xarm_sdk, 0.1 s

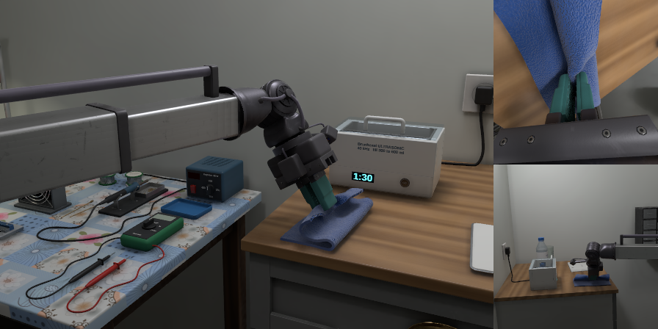R 751 -347 931, -4 -53 -85, -7 -85 53, 7. Base. Camera -25 -593 1247, 85 43 -30, 44 -90 -1
arm.set_servo_cartesian([750.7, -347.1, 930.6, 148.0, -0.4, -4.7])
arm.set_gripper_position(65)
base.move(0.0, 0.0, 0.0)

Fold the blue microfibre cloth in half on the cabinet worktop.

arm.set_servo_cartesian([751.0, -342.1, 923.1, 152.8, -0.5, -4.7])
arm.set_gripper_position(40)
